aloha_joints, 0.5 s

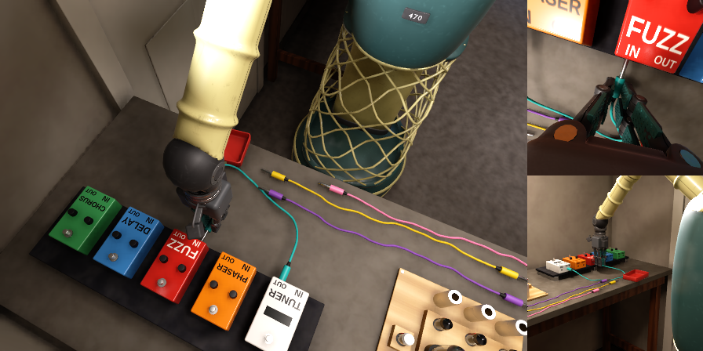R joints 134 0 -4 91 4 -43 -3, 821 -251 924, 0 0 -100, -5 -100 0, 13. Torso joints 606. Camera 1002 -72 1575, -42 -17 -89, -39 92 1
[2.331, -0.007, -0.064, 1.593, 0.076, -0.742, -0.049, 0.12, 0.606]

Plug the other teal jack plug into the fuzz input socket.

[2.325, -0.007, -0.065, 1.584, 0.077, -0.746, -0.046, 0.00, 0.605]
